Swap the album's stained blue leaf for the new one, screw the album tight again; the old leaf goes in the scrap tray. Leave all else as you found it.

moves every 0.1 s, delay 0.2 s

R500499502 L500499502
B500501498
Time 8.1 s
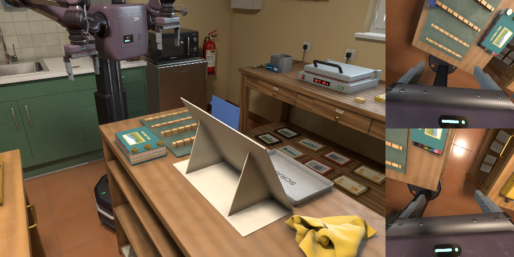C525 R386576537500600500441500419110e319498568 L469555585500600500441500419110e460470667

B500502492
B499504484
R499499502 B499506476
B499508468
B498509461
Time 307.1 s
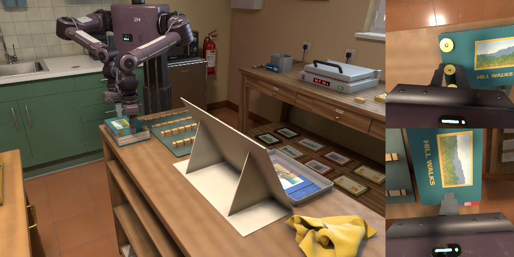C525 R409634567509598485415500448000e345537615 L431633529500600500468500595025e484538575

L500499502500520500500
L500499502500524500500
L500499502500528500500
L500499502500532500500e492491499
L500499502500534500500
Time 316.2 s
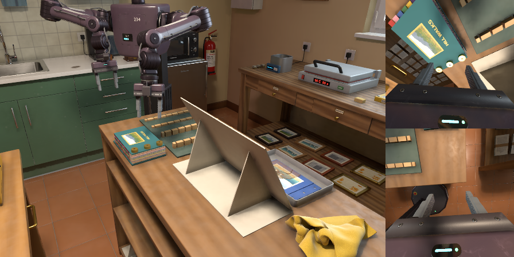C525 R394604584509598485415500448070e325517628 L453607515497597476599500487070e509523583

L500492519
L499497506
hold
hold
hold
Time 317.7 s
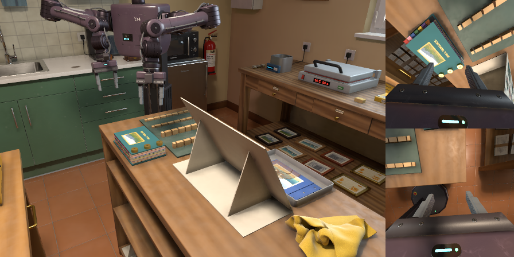C525 R394604584509598485414500448070e325517628 L454602526497597476599500487070e514522586

hold
hold
hold
hold
hold
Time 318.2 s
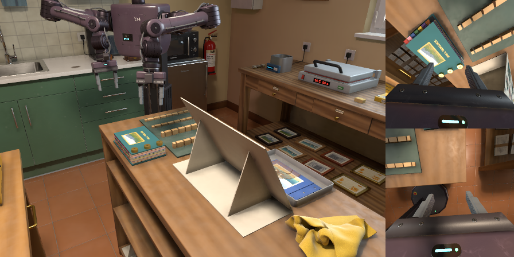C525 R394604584509598485414500448070e325517628 L454602526497597476599500487070e514522586

done
